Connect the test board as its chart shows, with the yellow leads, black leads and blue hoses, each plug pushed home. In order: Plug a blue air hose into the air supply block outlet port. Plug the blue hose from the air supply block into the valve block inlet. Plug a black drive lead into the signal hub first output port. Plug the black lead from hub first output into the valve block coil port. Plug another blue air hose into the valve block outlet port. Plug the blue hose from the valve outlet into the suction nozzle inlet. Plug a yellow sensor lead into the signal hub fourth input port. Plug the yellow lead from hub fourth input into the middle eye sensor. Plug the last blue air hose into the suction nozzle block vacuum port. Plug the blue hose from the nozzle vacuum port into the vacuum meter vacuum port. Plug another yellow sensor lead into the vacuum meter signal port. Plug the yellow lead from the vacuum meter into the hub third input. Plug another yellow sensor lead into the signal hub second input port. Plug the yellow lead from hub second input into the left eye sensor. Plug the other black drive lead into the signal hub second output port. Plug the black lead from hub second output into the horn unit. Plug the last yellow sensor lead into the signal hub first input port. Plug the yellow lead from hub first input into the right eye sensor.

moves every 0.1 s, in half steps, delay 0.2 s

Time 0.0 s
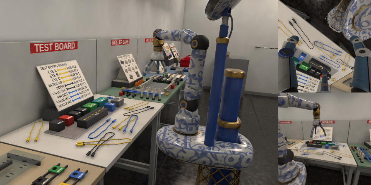C514 R530568646500600500479500402142t500418647i571541647m429541647e578514581

hold
R500496500
R500484500e500484500
R500468500e500466500
R500456500e500458500
R500448500e500458502
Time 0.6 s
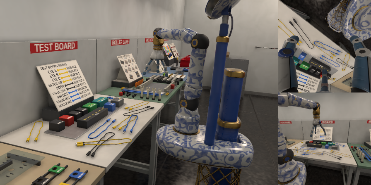C514 R530564646500600500479500402142t500418647i571541647m429541647e578510581

R500452500e500458500
R500458500e500458500
R500458500e500460500
R500460500e500460500
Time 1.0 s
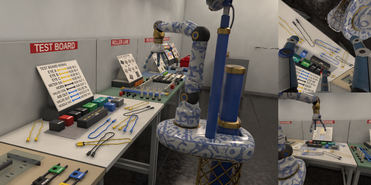C514 R530554646500600500479500402142t500418647i571541647m429541647e578501581

R500462500e500460500
R500462500e500460500
R500468500e500460500
R500482502e500470500
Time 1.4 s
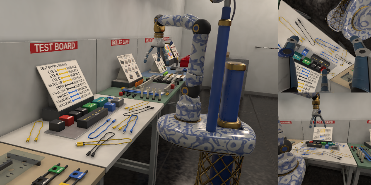C514 R530545646500600500479500402142t500418647i571541647m429541647e578492581

hold
hold
hold
hold
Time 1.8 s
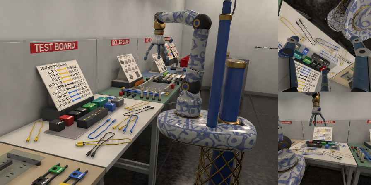C514 R530543646500600500479500402142t500418647i571541647m429541647e578488581

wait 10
B502496498
B509487493
B517475486
R496502506 B523464480
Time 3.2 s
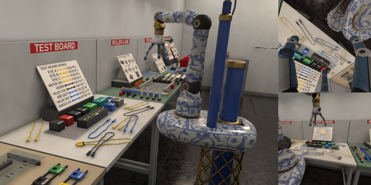C514 R530543648500600501479501402142t500418647i571541647m429541647e577488584

B527456476
B529453474
B529454474
B526459477
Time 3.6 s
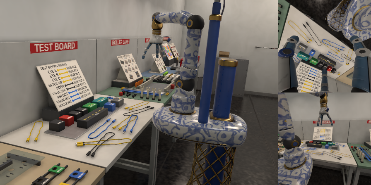C514 R527543670500600500472500404142t500418647i571541647m429541647e570488605

B521467481
B514478488
B507490495
hold
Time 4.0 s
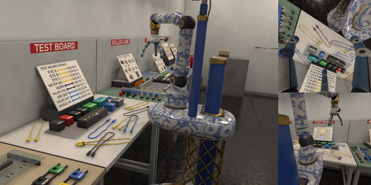C514 R526543693500600500466500406142t500418647i571541647m429541647e566488623

hold
hold
hold
hold
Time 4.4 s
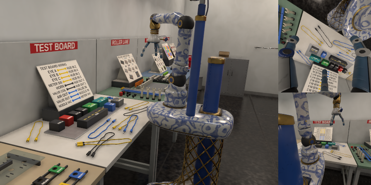C514 R526543694500600500466500406142t500418647i571541647m429541647e566488623

hold
hold
R476528472506500498500t500503500i498499500m502499500
R454556444510500497500t500508500i493496500m507496500
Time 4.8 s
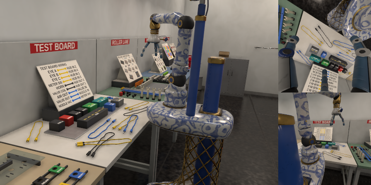C514 R526543694500600500466500406142t500418647i571541647m429541647e566488623

R447566436512498495500t500512500i490494500m510494500
R448568442512498495500t500511500i490495500m509495500
R446568442512500497500t500508500i491495500m509495500
R445568438512500499500t500506500i491495500m509495500
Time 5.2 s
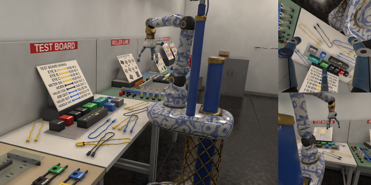C514 R517555684504600508467509406128t500428647i562536647m438536647e569489618

R443568433512500497500t500505500i491494500m509495500
R443568433512498497500t500505500i491495500m509495500
R447568436512498497500t500506500i491495500m509495500
R449568438512500497500t500507500i490495500m509495500
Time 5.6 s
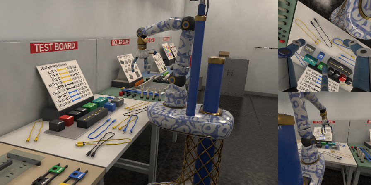C514 R506568672506598517467518407109t500435647i553531647m447531647e568489618

R449570438512500499500t500508500i490494500m510494500
R447572436510498499500t500508500i490494497m510494497
R449572436510498497500t500508500i490494492m510494493
R449570436512500497500t500508500i490494488m510494489
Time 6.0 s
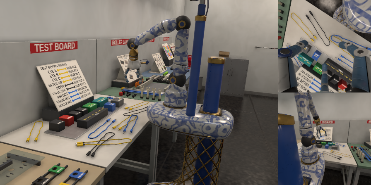C514 R493586656510595529468530410085t500445647i541524647m458524647e554488627

R447570438512500497500t500509498i490494488m510494488
R445570438510498497500t500511493i491495493m510494492
R445568438510498497500t500512489i497498497m505497496
R447566438510498499500t500512488i497498499
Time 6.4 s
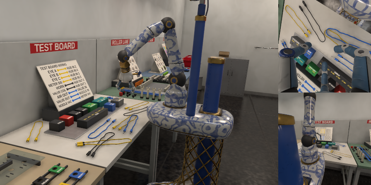C514 R481601642513592538470540413057t500455646i528516634m472516635e529494637

R447568438510500499500t500511492i497498500m503499500e393568486
R445570438510500499500t500509496m502499500
R446568442508498499500t500502503i495497498m505497498
R452562448508498499500t500494503i499500500m501499500
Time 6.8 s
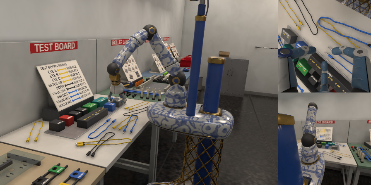C514 R469616628516588545472548417040t500470633i524514633m476514633e505509634

R463546461506500498500t500498499
R474528476504500500500t500504497
R487512489
Ri501500500
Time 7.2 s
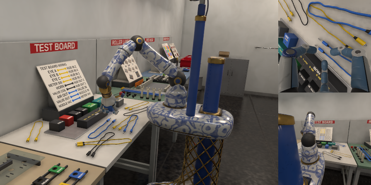C514 R460628618518585550473553420038t500469635i522513633m478512633e493522626

R500500502
hold
hold
hold
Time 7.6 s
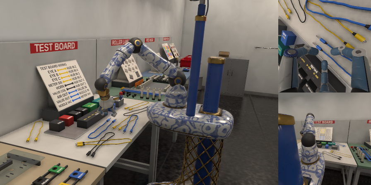C514 R459629617517585551473553420035t500474633i522513633m478513633e493522626

R500498502
hold
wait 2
R507522515t500505500i495497500m505497500
R514546529500498498500
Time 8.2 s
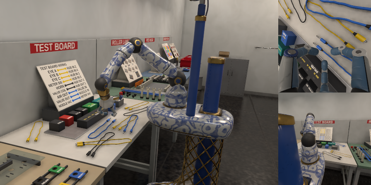C514 R459629617517585550473553420035t500474633i523513633m478513633e493522626

R514554533
R512552533t500500499i498499499m502499499
R508544527t500503497i494496496m506496496
R507534519t500501500i500500499m499500500
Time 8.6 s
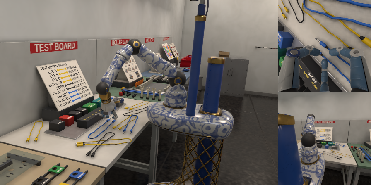C514 R461639623517584551474554420025t500479633i518510633m483510633e490526628

R505526512t500500501i501501501
R503524508m497502502
R503520508
R504516506m499502501
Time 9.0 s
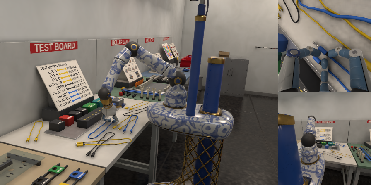C514 R463645627517584551474554420022t500480632i516509631m484509632e488529629

hold
Rt500504500i498500501m502502501
Rt500506500i497499501m504501501
Ri496499501
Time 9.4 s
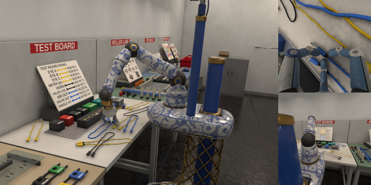C514 R463647627515585550474552419024t500479633i517509632m482507631e488529629

Rt500499500i496498500m504501501
Ri496498500m504501501
Ri496498500m504501501
R504510506i496498500m505501501
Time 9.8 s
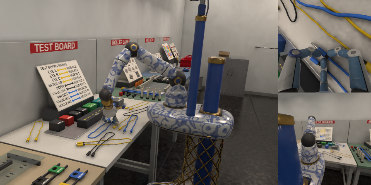C514 R463647628515585550473553419017t500482632i514507632m484506632e488529629

Ri496498500
Ri495498500m505501501
Ri500501500m505501501
Rm503503501
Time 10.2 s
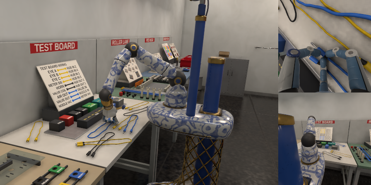C514 R463647628515585550473553419014t500481632i510505633m487503632e488530629

Rt500505498i494498496m506501497
R504510504
hold
hold
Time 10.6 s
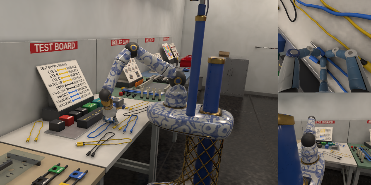C514 R463647628515585551473553419012t500481632i509505632m488503632e488530629

hold
hold
R504502506e497504510
R504492506e501498512
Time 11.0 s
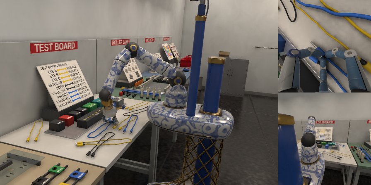C514 R463647628515585551473553419010t500484630i509504632m487502632e488530629

R504476504t500502500i494497497m507501498
R502462500t500502500i493497496m507499497
R502454500t500503499m508498496
R502454500t500503499i491496494m509498495
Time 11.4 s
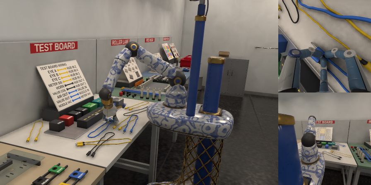C514 R463644628516585551474553419008t500485630i508504633m488504632e490527631

R502472500t500504498m510497494
R500492500i489495493m511497494
Rt500504499i489495492m511496493
Ri488494491m512496492
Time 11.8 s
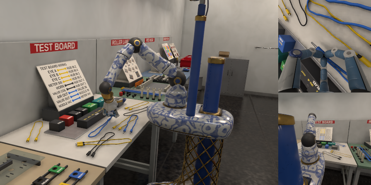C514 R464636628517585551474553419006t500488629i508503633m489504633e493522631

Rt500503499i487495490m513496491
Rt500503499i486494489m514496490
Rt500504499i485494489m515495490
hold
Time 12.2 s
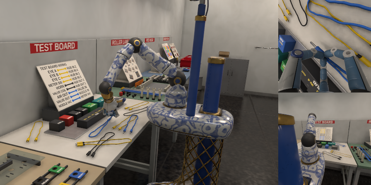C514 R463636628517585551474553420003t500490628i508502633m489502633e493523631

hold
Rt500504498i484494488m516495489
R504496504496500502500
R515486519483500507500
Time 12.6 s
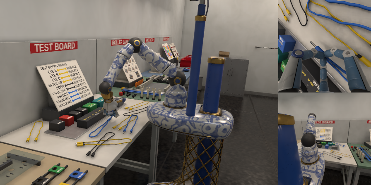C514 R463636628517585551474553420003t500491629i508502634m489502633e493523631

R527476536473502510500i483493487
R533472543469502512500t500505498m517495488
R531472542467500512500t500506497i481492485m518494486
R531472544465500511500t500508495i479491482m520493483
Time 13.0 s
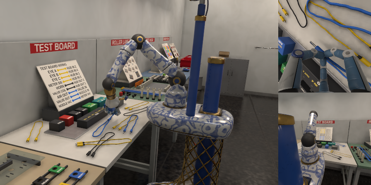C514 R467633633512592538471540413002t500491629i508502634m490502634e503512641

R528474550465502509500t500509495i478490481m521492482
R526478554467502510500
R522482558467500512500
R522482560465500511500e576496582
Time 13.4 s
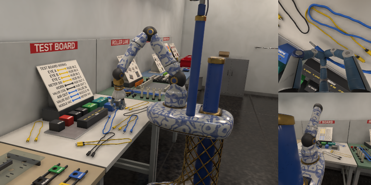C514 R474628643504599514468514406002t500492629i508502634m490502634e521502654

R521482562465502509500e577510590
R519484564465502509500
R519486562467500512500
R518486556471500510500
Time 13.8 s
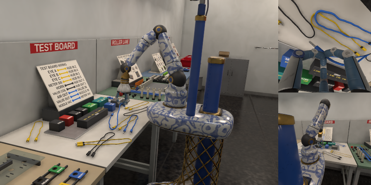C514 R478625653496600492467491406001t500492629i508502635m490502634e534502667

R514488547475500508500
R510492533481500507500
R506496521488502503500t500507496i480491483m519493485
Rt500505497i482493486m517495487
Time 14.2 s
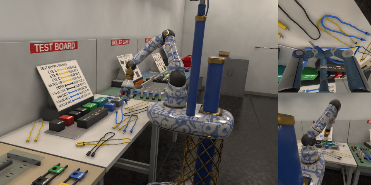C514 R481621666488594469469466411001t500492629i508502635m490501634e552510686

R500498502
R500498500500500500500
hold
hold
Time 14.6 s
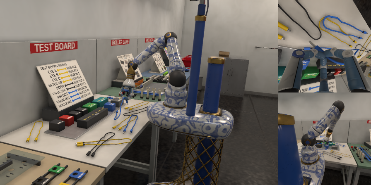C514 R482621667487593465469463412001t500492630i508502635m490501634e554512687

hold
R500500500
hold
hold
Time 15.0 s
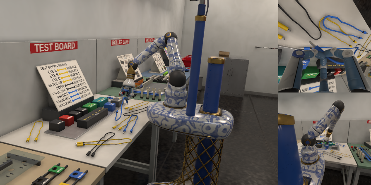C514 R482621667486593465469463412001t500492630i508502635m490501634e554512687

hold
hold
hold
hold
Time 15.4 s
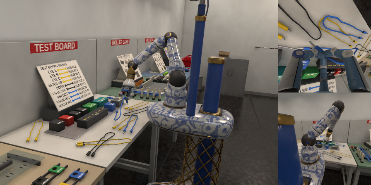C514 R482621667486593465469463412001t500492630i508502635m490501634e554512687

hold
hold
hold
R503508456510500497500
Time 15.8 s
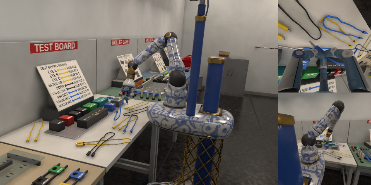C514 R482621667486593465469463412001t500492630i508502635m490501634e554512687

R505516412523498492500
R506518396527498490500t500507496i480492484m518494485
R510518400527500492500t500508495i479491482m520493483
R509514408525500494500t500509494i477490480m521492481
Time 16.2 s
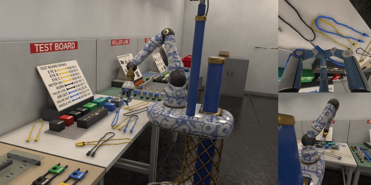C514 R483624652492597478468477408001t500492630i508502635m490501634e543503674

R501508414521500494500
R481502430512500495500
R462496451
R440490475492500501500t500508495i479491482m520493483
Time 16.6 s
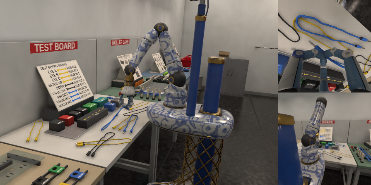C514 R482626634496600494467493406001t500492630i508502635m490501634e530498655

R420484496481500507500t500506497i481492485m518494486
R411482513475500508500
R408480521475500510500t500507496i479491483m519493484
R417476530475500510500t500509494i478490480m521492482
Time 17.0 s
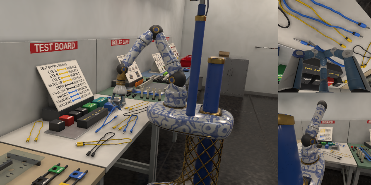C514 R466623632493598483467482407001t500492630i508502635m490501635e524505663

R433474539475500510500i477489479m522492480
R450472554475500510500
R465470570477502508500t500508495i479490482m520493483
R481468585477502508500t500509494i477490480m521492482e543548573
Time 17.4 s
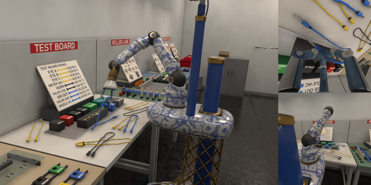C514 R450617640487593465469463412001t500492630i508502635m490501635e524515679

R495468594477500508500i477489479m522492480e551550572
R501468598477500508500
R499472598479500508500
R497480592479500506500
